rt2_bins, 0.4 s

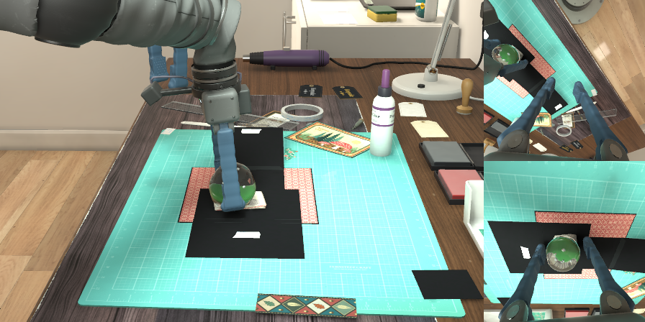R 569 97 32, 9 0 -100, -2 100 0, 82. L 493 266 160, 0 0 -100, -51 86 0, 40. Camera 463 -864 475, 12 92 -38, 99 -13 -1

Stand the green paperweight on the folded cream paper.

0 128 128 128 128 128 128 71 128 128 128 128 128 128 172
